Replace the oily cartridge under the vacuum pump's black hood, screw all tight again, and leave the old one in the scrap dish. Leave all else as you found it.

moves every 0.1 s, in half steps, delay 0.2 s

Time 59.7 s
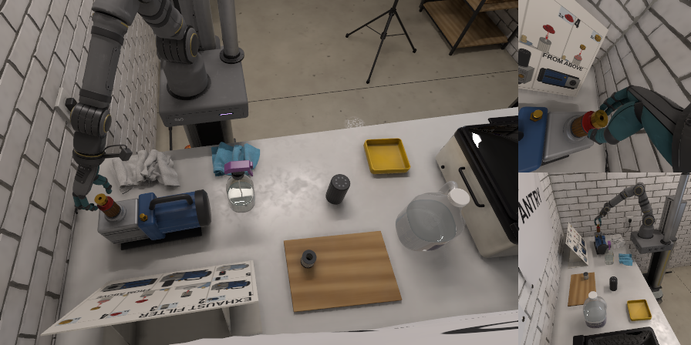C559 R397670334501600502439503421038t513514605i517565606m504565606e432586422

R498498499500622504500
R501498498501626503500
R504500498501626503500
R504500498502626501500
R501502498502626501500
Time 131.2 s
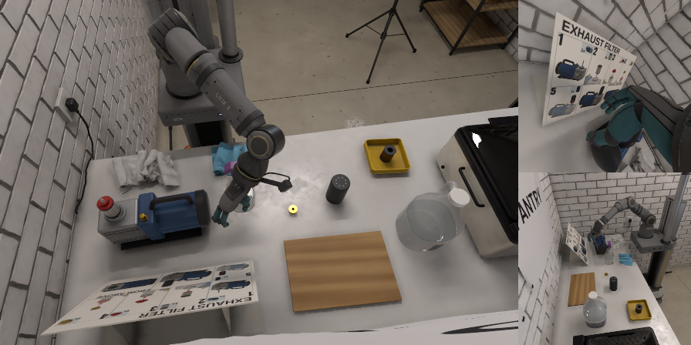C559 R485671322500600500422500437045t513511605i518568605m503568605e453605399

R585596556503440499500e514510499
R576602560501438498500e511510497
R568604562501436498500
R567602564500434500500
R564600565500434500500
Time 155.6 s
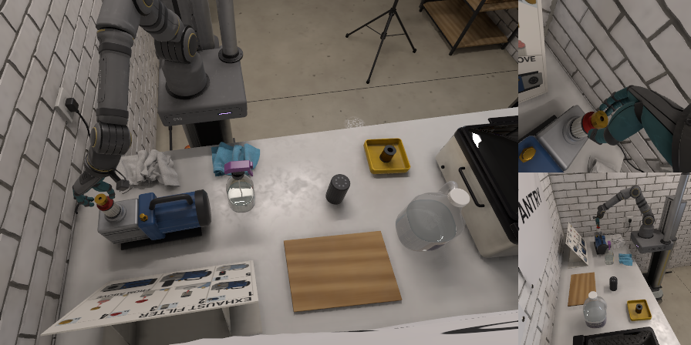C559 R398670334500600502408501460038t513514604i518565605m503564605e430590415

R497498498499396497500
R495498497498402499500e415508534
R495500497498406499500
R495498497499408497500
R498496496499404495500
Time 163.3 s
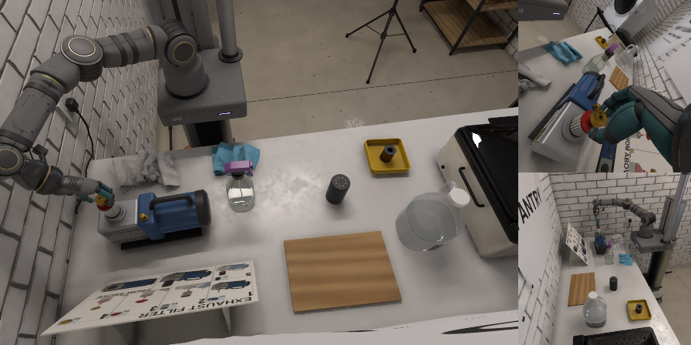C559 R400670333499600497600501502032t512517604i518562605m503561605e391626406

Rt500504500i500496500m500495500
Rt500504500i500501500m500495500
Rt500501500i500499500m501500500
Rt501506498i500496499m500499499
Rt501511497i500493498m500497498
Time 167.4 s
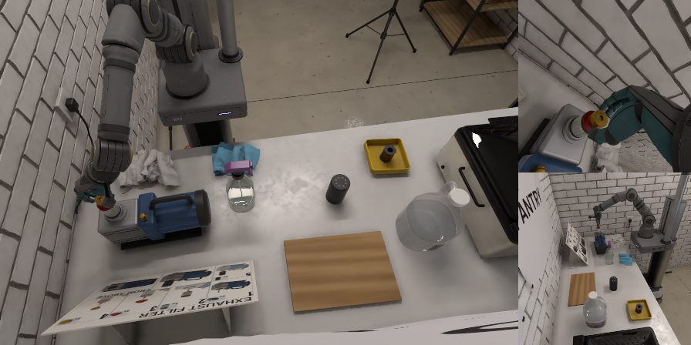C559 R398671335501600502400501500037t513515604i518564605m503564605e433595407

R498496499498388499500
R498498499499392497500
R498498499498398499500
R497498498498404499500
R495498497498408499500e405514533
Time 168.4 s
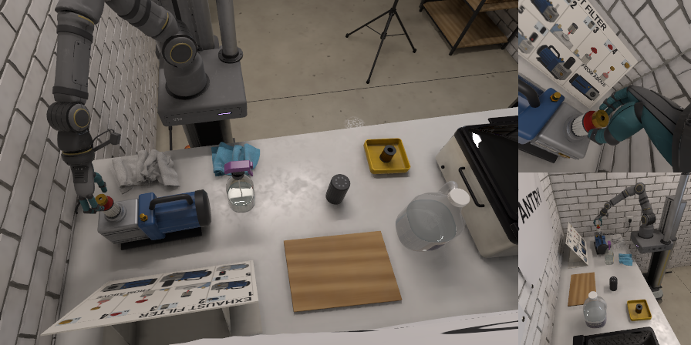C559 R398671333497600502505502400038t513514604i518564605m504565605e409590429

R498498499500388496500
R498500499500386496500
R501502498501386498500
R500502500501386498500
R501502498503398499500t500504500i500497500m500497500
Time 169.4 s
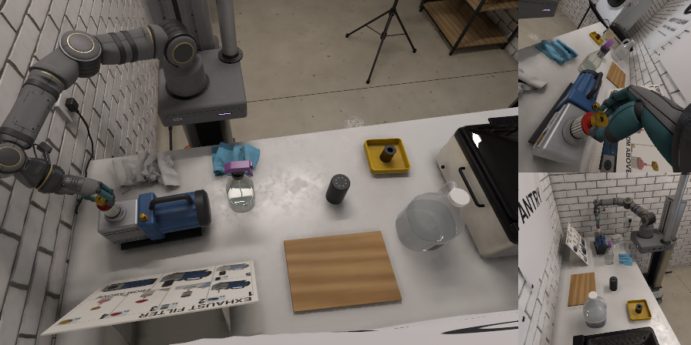C559 R401671333499600499600501491029t513519604i518560605m504561605e389624409

Rt500504500i500496500m500496500
Rt500499500i499500500m500496500
Rt500501500i499500500m500501500
Rt500506498i499497499m500499499
R500500500500512500500t501511497i500494498
R501500498500550500500t500508498i500495499
R501498498500588500500t500508499i500495499m500498500
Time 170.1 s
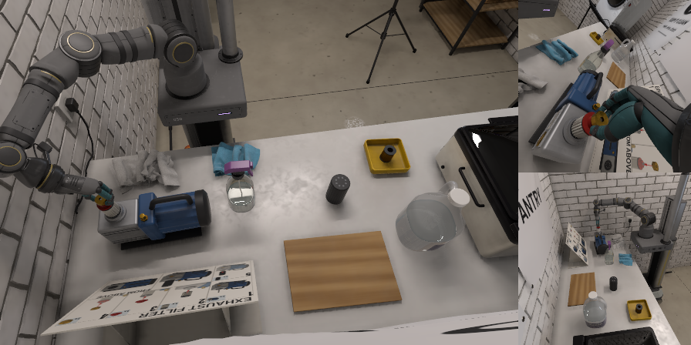C559 R401671333499600499600501491024t513521604i517557605m504557605e389624409

R500498500500612500500t500508498i500494499e481428597
R500498500500618500500t501509498
R501498498498616499500t501510497i499493498m500497499
R499498497498612499500t502511497i499492498
R499498497498604499500t502512497m500496499
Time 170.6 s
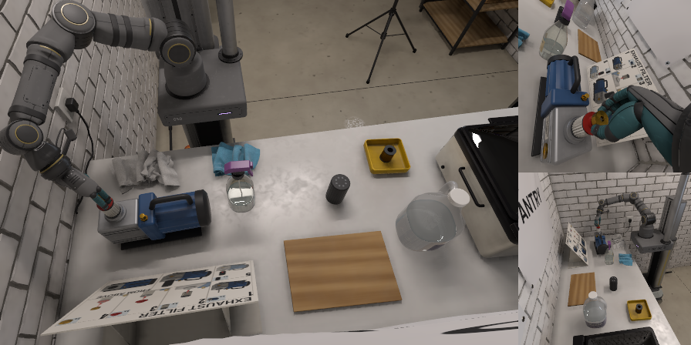C559 R400671332498600500575502434022t512522604i518557605m504557605e386612425

R499498497500592500500
R498498499500580500500
R498498499500570500500
R498498499499566502500
R498498499499564502500
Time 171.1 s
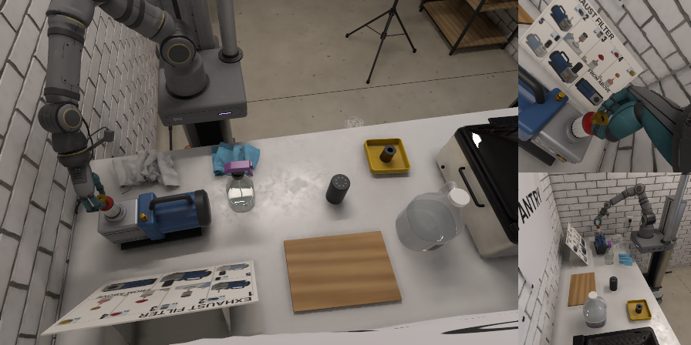C559 R398671333499600502506502400021t513523604i518556605m503556605e405592430

R498498499500564500500
R498498499500568500500
R498498499500576500500
R498498499499586502500
R498500499499598502500
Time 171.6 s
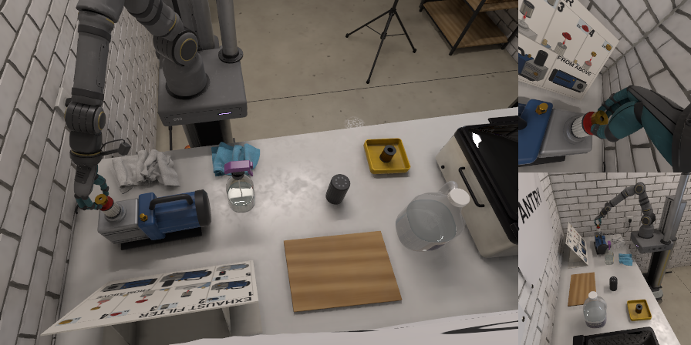C559 R398671333500600502456502410021t513523604i518557605m503556605e424586424

R499500502499608502500e527522449
R499500502499616502500
R499500502500618500500
R500500500500620500500
R500500500502620501500
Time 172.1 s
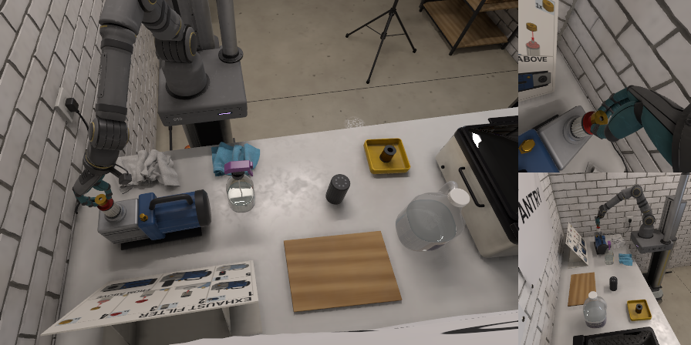C559 R397671334501600501406501466021t513523604i518557605m503556605e433589415

R500500500502618501500
R499500502502604501500t500508498i499494498m500498499
R499500502500568500500t500502500i500499500m500499500
Rt501499500i500501500m500501500
Rt501499500i500502500m500502500
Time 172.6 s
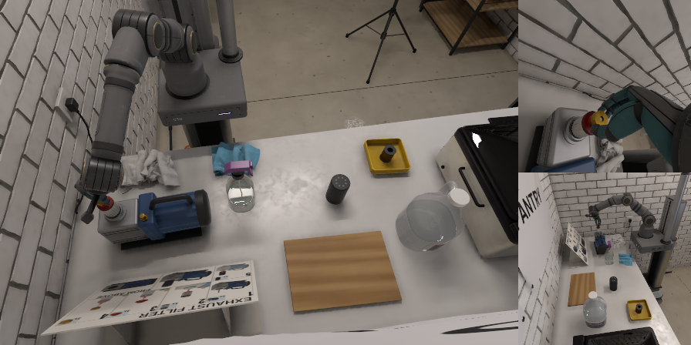C559 R398671335501600500416501554021t512523604i518556605m503556605e434604397

R502500501500486500500t501498500i500502500m500502500
R501500498500448500500t501498500i500503500m500503500
R501500498500410500500t501494500i500506500m500507500
R502498501500386500500t500494500e500422576
R502496501500380500500
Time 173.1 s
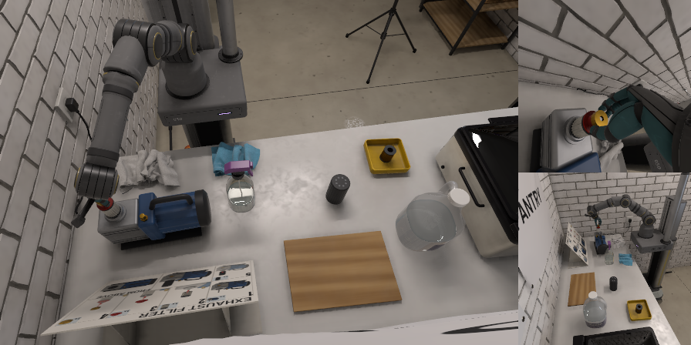C559 R399671335501600500418501557026t513520604i518559605m503558605e434605397

R500496500500378500500i499501500
R501496498500380500500
R498498499500380500500
R498498499501384498500
R498498499499390497500
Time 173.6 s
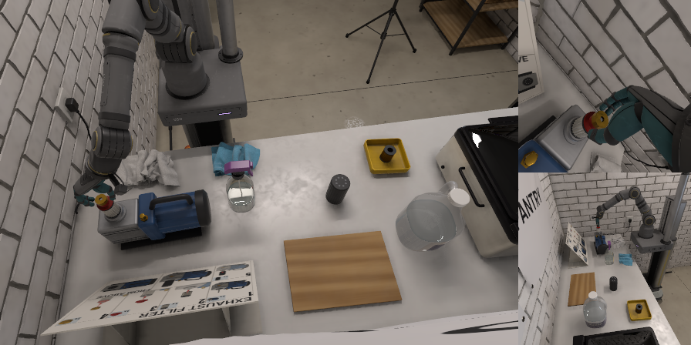C559 R398671334500600502405501468038t513514604i518564605m503564605e433590414

R498496499498398499500
R496496500498406499500
R496496500498410499500e398516533
R497498498499410497500
R498496496498406496500
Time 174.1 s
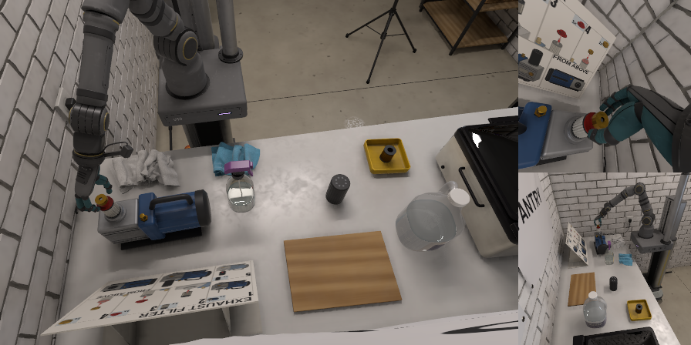C559 R398671333499600503462502408038t513514604i518564605m503564605e424586425

R499496497498400496500
R498496499498400496500t500503500i500497500m500497500
R496498500498428496500t500505500i500495500m500495500
Rt500505500i500495500
Rt500505500i500495500m500495500
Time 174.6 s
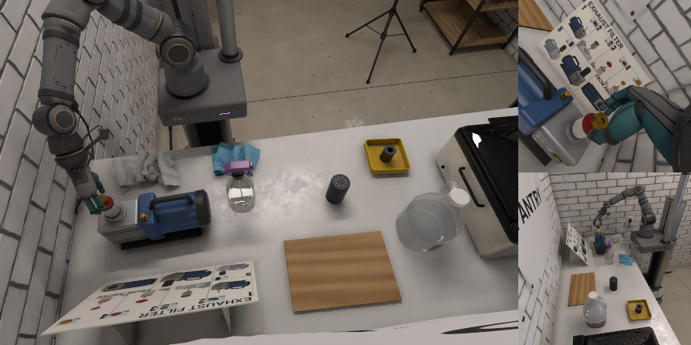C559 R400671332497600501536502407037t513514604i517564605m503564605e397597430

Rt500504500i500495500m500495500
Rt500504500i500495500m500495500
Rt500504500i500495500m500495500
Rt500501500i500499500m500499500
Rt500506499i500496499m500499499
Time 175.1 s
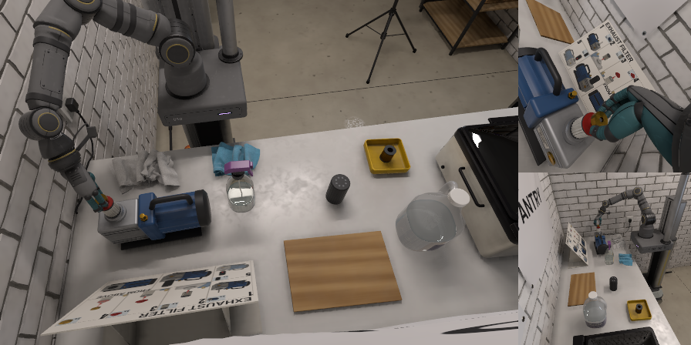C559 R399671332498600500549501413024t513520605i518557606m503556605e392602429

Rt501511497i500493497m500497498
Rt501519494i500488496m500494498
Rt503532486i499479491m501489496
R500498500500502500500t506543474i498470485m501484493
R498498499500512500500t506543473i498469484
R497498498500522500500t506544473i498468483m501483492
R496498495500528500500
R493498496500530500500m501482492
R493498496500530500500
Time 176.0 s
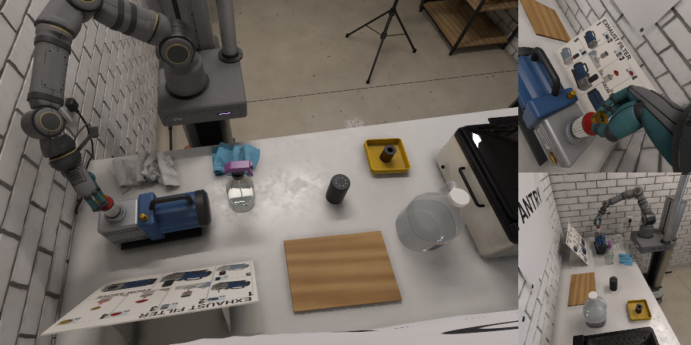C559 R399671332499600500544501410018t513524604i519555605m503555605e393601430

R492498498500532500500
R494498499500532500500
R494498499500530500500
R492498498500520500500
hold
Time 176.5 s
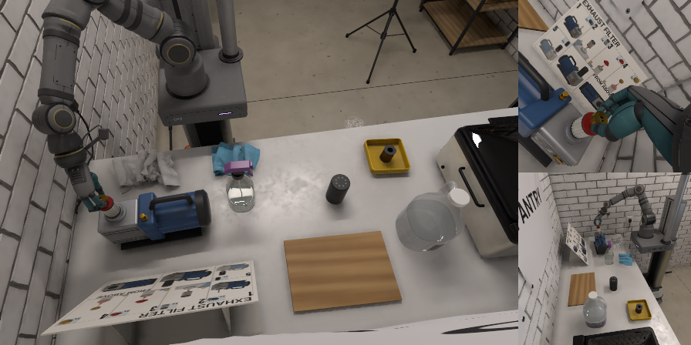C559 R399671332499600500522501402018t513523604i519554605m504554605e400595430

hold
hold
R493498500499512502500t507544472m500483492
R493498500499522502500
R493500500500530500500
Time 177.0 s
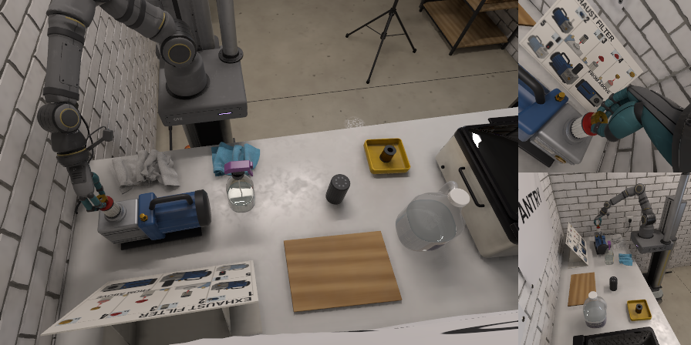C559 R399671332499600501514501401018t513523604i519554605m504554605e403593430

R491500499500532500500
R491500499500532500500
R492498502502528501500
R492498502502520501500
hold
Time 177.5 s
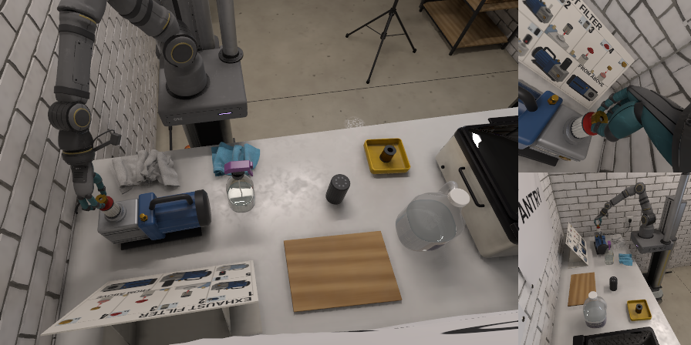C559 R398671333499600501492501400017t513524604i519555605m501553605e411589428

hold
hold
R490500501500512500500
R490500501500524500500
R490500501500532500500
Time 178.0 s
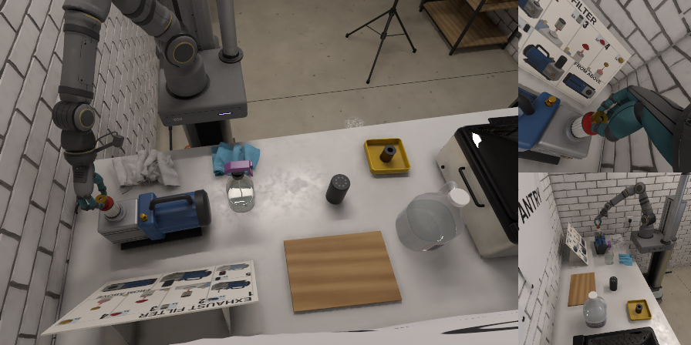C559 R398671333499600501486501401017t513524604i519555605m501553605e414588428

R490500501500532500500
R490498501500522500500
hold
hold
hold
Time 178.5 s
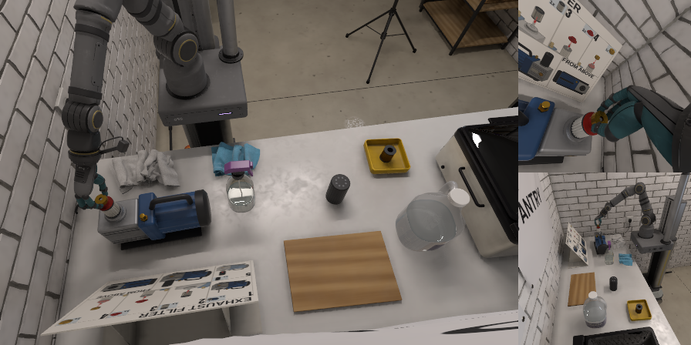C559 R398671333500600501468501405017t513524604i519554605m501553605e421586426

R490498501500512500500
R492498502500520500500
R492498502501526503500i497468482m503483491
R491500504501526503500
hold
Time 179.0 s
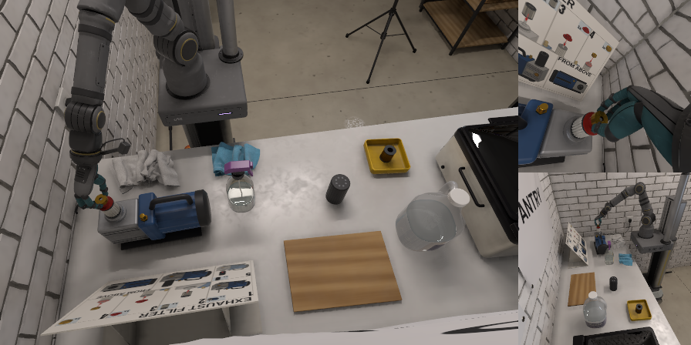C559 R398671333500600501461501408017t512524604i519554605m501553605e423586425

R491498504500510500500
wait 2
Rt507536482i497474488m504486493
R492500502502500501500t502513496i498491497m502496498
R495500501502498501500t500499500i500501500m500501500
R497500501500496500500t500499500i500501500m499501500
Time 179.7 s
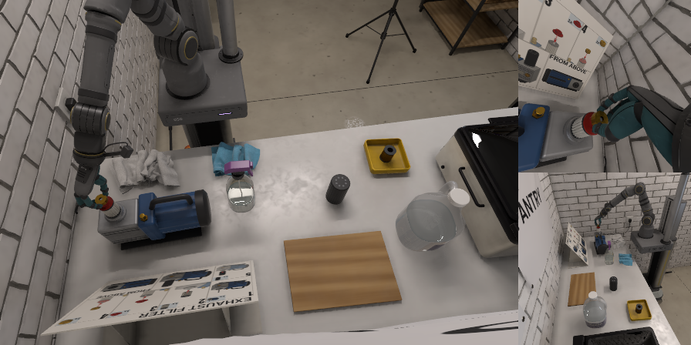C559 R398671333499600501453500412017t511524604i520555605m500553604e427586424

R500500500500496500500t500499500i500502500m499501500
R503500499501494498500t500499500i500502500m499502500
Rt500494500i500505500m500505500
Rt501489500i499512500m501512500
Rt501489500i498512500m502513500
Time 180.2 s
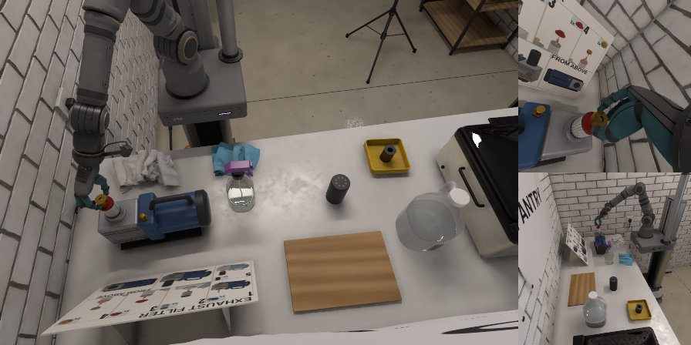C559 R398671333499600501455501410023t511521604i520558605m499555605e426586424

Rt501493500i498507500m503509500
Rt501497500i499501500m503504500
R500500500500496500500t501501500i499497500m502498500
R498502499502472501500
R498504499502444501500t500502500
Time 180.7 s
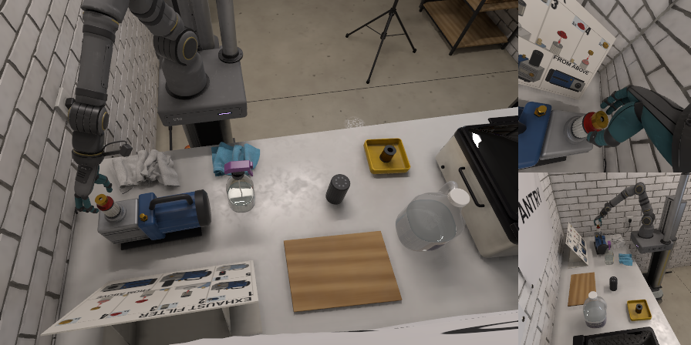C559 R398671333500600501456501410046t512510604i518569606m502569605e425586424

R497502498500424500500e397524526
R498496496498422499500t500503500i500497500m500498500
R498490496497444498500t500505500i500495500m500495500
Ri500495500
Rt500504500i500494500m500495500
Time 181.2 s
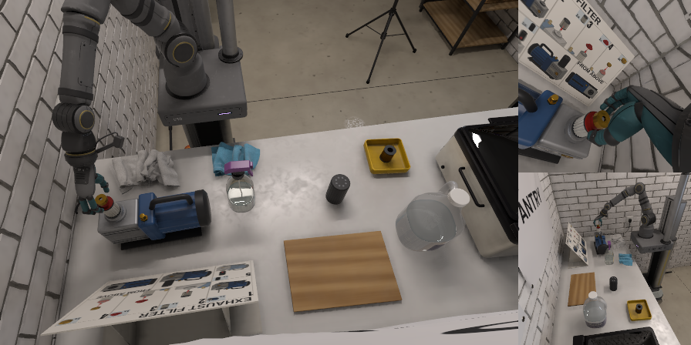C559 R398672333498600502495502400041t513512604i517566606m503566605e411589428

Rt500504500i500494500m500496500
R500500500500502500500t500504500i500494500m500496500
Rt500504500i500494500m500496500
Rt500504500i500494499m500496500
Rt500504500i500499499m500496500
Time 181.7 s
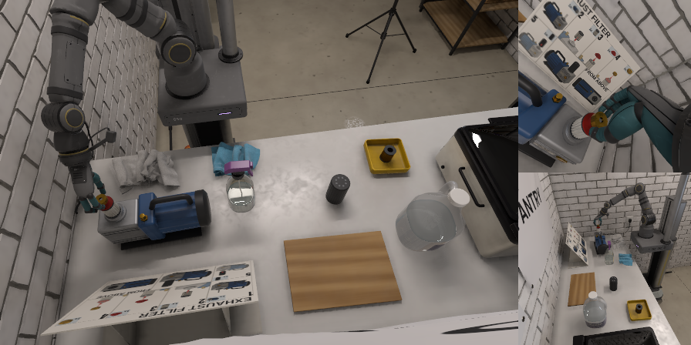C559 R399671332499600501507501400027t513518604i517558606m503559605e406591429

Rt500499500m500496500
Rt500501500i500497500m501500500
Rt500507499i500493499m501499500
Rt501513497i500489498m500497499
R500502500t502524492i499483494m500493497
R500502500500502500500t504534485i499476490m500488495
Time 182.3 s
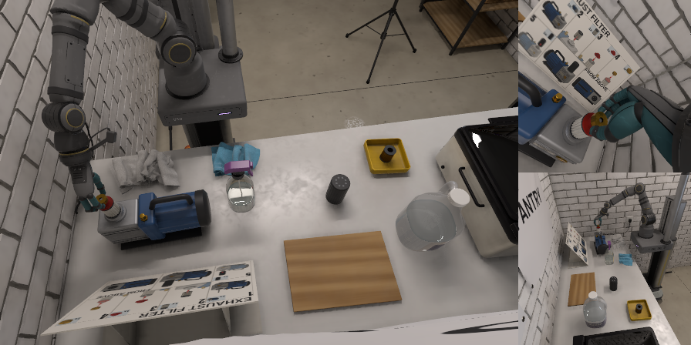C559 R399671332498600501506501400023t513520605i518556606m504556605e406591429

R497500498500510500500t505534484i498476489m501488495
R494500499500520500500t506537481i500473487m501486494
R491500499500526500500t507541477i502470485m501486493
R493498500500528500500t505537481i496474488m500487494
R491498499500528500500t507540477i497471485m500485493
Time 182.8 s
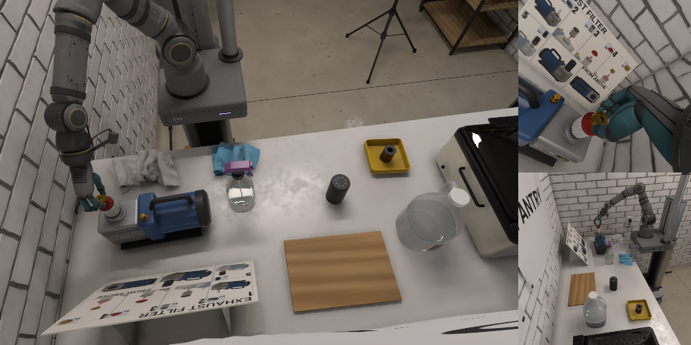C559 R398671332499600501499501400019t512523604i520554605m504554605e408590429

R490498501500528500500t509544473i497469483m501483492
Rt511544472i496469483
hold
Rt513544472
hold
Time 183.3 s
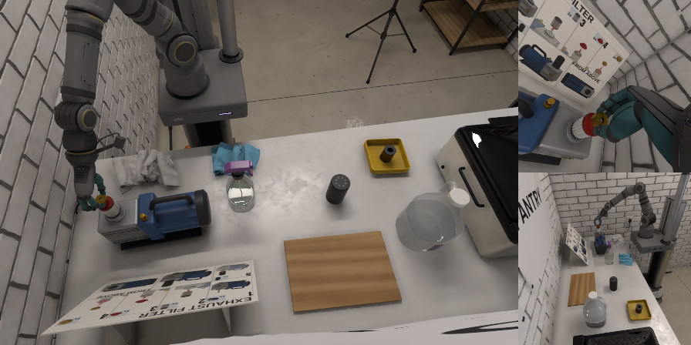C559 R398671333499600501482501402018t508523604i520553605m504555605e416587427

hold
R490500501500510500500
R490500501500516500500t514544471i496468482m500482491
R490500501502522501500
R488498500502520501500
R490498501500516500500
hold
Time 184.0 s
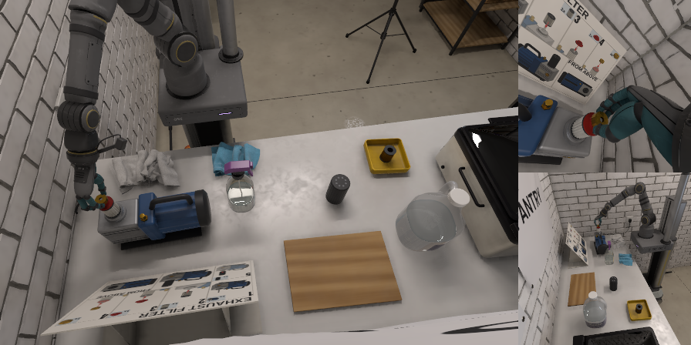C559 R398671333500600501475501403018t509523604i520553605m504555605e418587426

hold
hold
R490498501501510503500t514545471
R490498501501518503500
R490498501500524500500
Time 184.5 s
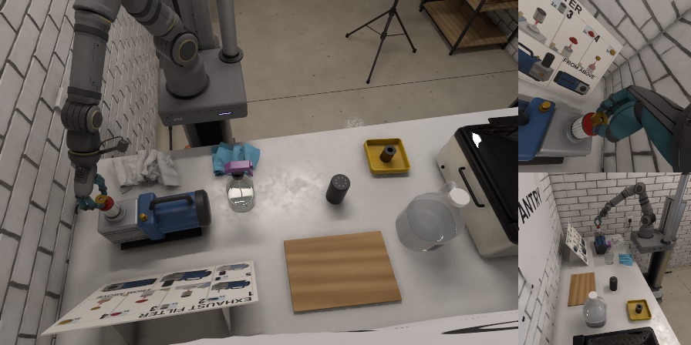C559 R398671333500600501469501405018t510523604i520553605m503555605e421586426

R490498501500526500500
R490500501500528500500
R492500502500526500500
R492498502500520500500
hold
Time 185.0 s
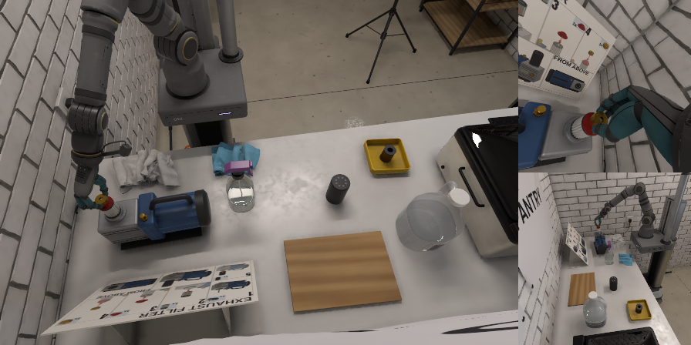C559 R398671333499600501456501410019t511523604i520553605m503555605e425586424

R492498502t515545470i497467481
hold
hold
R495498501502510501500m501485493
R495498501502520501500
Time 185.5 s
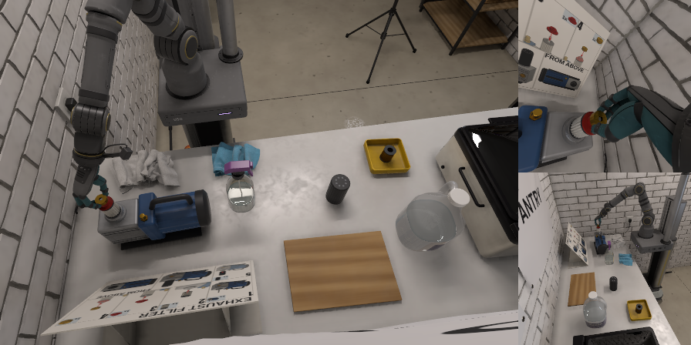C559 R397671333500600501449501414018t512523604i519554606m503553604e427586423

R496498502500526500500
R496498502500526500500
R497498501500520500500
hold
hold
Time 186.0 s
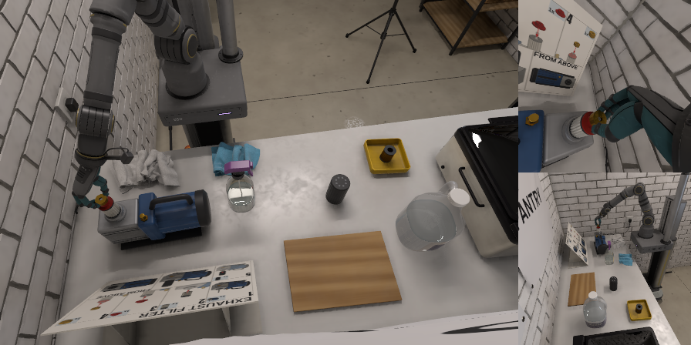C559 R397671334500600501438501422018t512523604i519555606m504553605e430586422

hold
R496500502500510500500
R496500502500518500500
R498500503502524501500t515546469i498466480
R496498502502524501500
R496498502502518501500
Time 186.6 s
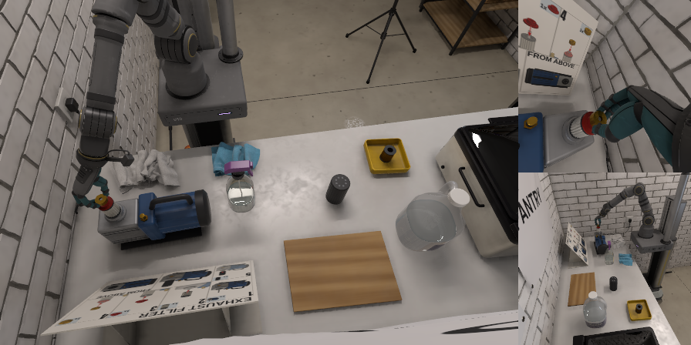C559 R397671334500600501433501426018t510523604i519554606m504553605e431586422

hold
hold
hold
R496500502500502500500t511527490i497481493m500492497
Rt501500500i500499500m500499500
R497500501500500500500t500499500i500501500m500501500
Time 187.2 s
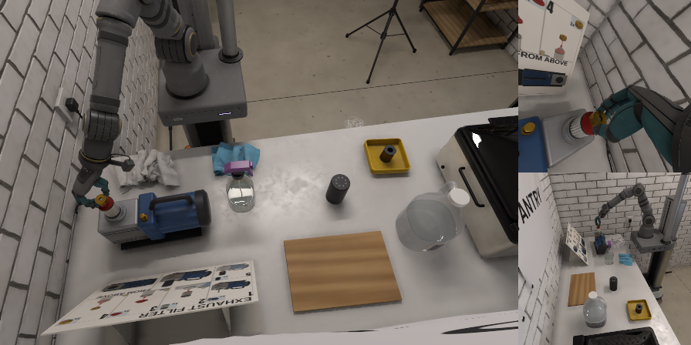C559 R397671334500600501426501432018t509523604i519554606m504553605e432586420

R501500498501498498500t500499500i501501500m500502500
R505500496501494498500t500499500i500501500m500503500
R506500494500494500500t500498500i500502500m500503500
Rt502493499i499508499m500508500
Rt504488499i499512499m500513500
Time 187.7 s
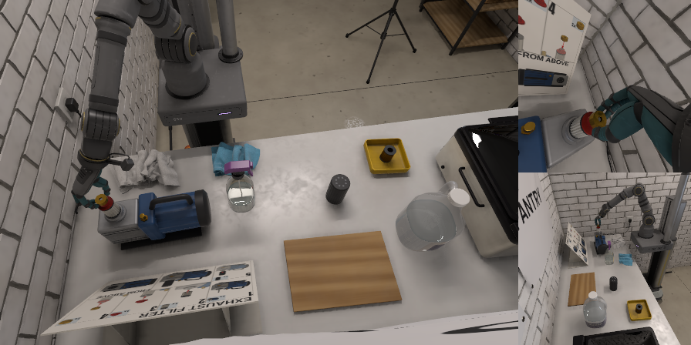C559 R397671334500600501428501431024t508520604i520557606m504556605e432586420

Rt504490500i499510499m500512500
Rt502495501i499505500m500507500
hold
R500494500
R500472500
R508450498t500498500i500502500m500502500
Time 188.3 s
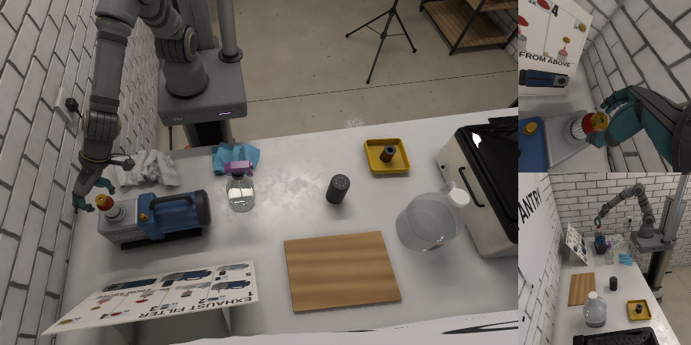C559 R398671333500600501428501430047t512509605i518569605m504569605e432586420

R539448493t500493500i500508500m500508500
R580464486t501487500i500513500m500513500
R616490479t501484499i500514500m500517500
R631508477t500486498i500514499m500514500
R638518478
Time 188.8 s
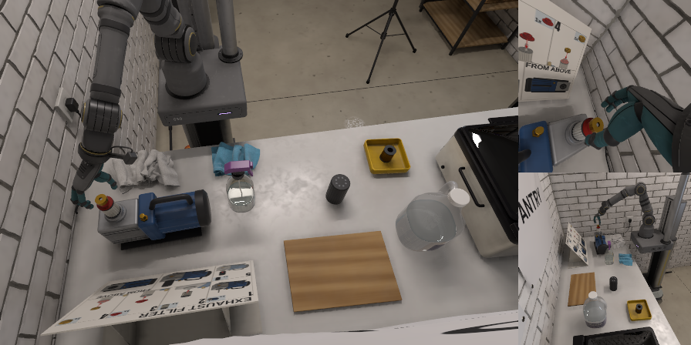C559 R404663332500600501428501430059t512504605i518575606m504576605e434585424

R638520478t500496499
R640520482
R640520482
R642520483500498500500
R640520482500496500500
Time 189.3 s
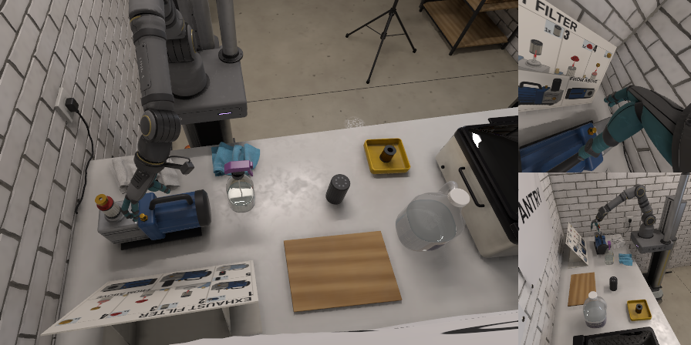C559 R435666327500600501428500430081t513490603i518588605m504589605e441587418

R640522486501492498500e544536461
R640526493501486498500e543536465
R636528505500478500500e542530476
R634526515498470499500
R635526527498462499500
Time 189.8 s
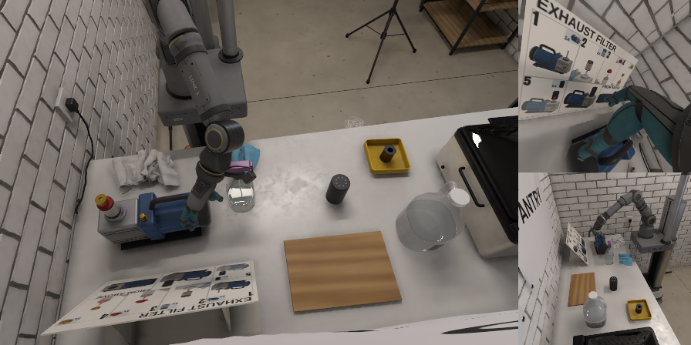C559 R467671324500600502431501427081t513490603i518587605m504589605e452595410

R634528536501452498500
R629528545500444500500
R624530553501436498500
R621530559498432499500
R621532563501428498500
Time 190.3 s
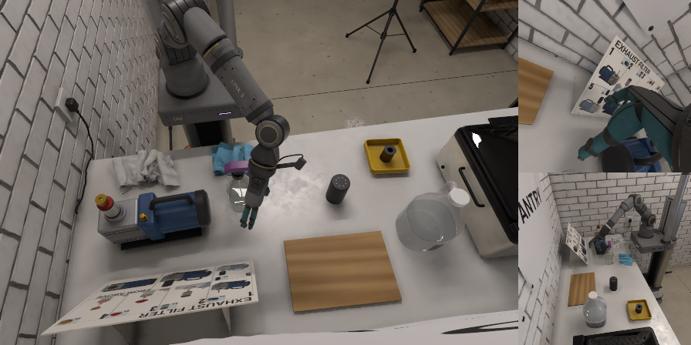C559 R499677329499600502458501409081t513490603i518587605m504589605e461599408

R620534565501426498500
R620534565501426498500
R619532566499426497500e520524489
R618530568499426497500
R616532567501426498500
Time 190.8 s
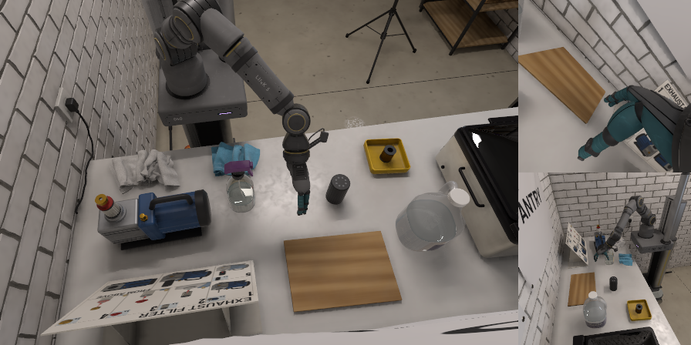C559 R528685343498600501513501401081t513490603i518587605m504589605e467601410

R611530564500430500500
R592524553501442498500
R571516541499456497500
R540508523499474497500
hold
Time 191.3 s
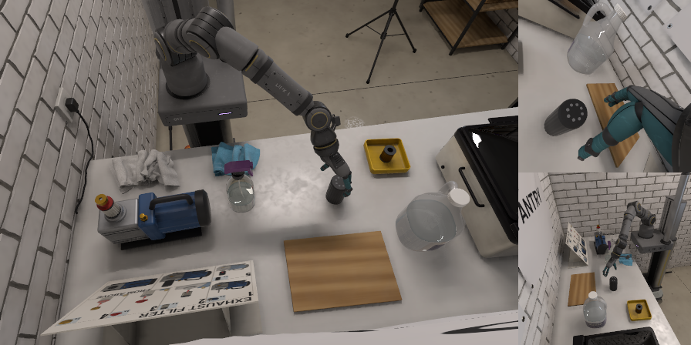C559 R555692357497600500563501422081t513490603i518587605m504589605e472610406

hold
hold
hold
hold
hold
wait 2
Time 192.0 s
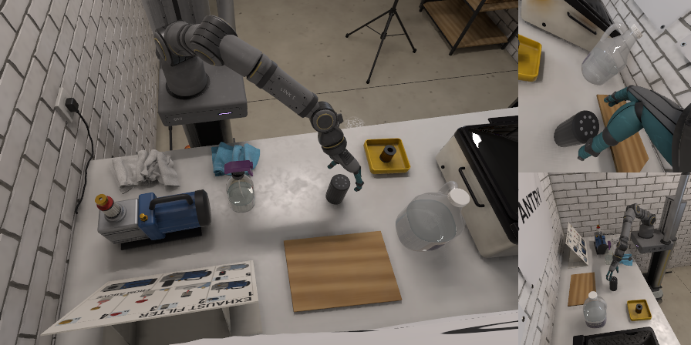C559 R560693360499600499571500430081t513490603i518587605m504589605e473613404

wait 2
R497516501t500507502i500498501m500498500
R498534503502500501500t500508502i500495501m500495500
R499550502t500507501
R498554499i500496500m500495500
R497552498t499500500m499500500
R496544500t500504501i500498500m500498500
R498526499t500501500m500498500
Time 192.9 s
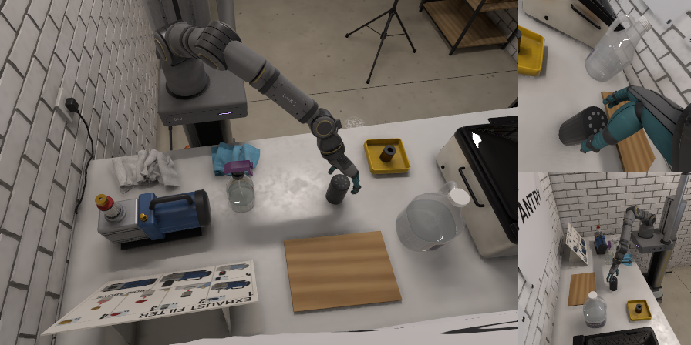C559 R560701361498600500571501430073t513498605i518582606m504584605e476616404

Rt500503500i500496500m500495500
Rt500501499m500495500
R498496499498498499500t500502500m500495500
Rt500503500i500497500m500495500
R499498502500498500500t500504500i500497500m500495500
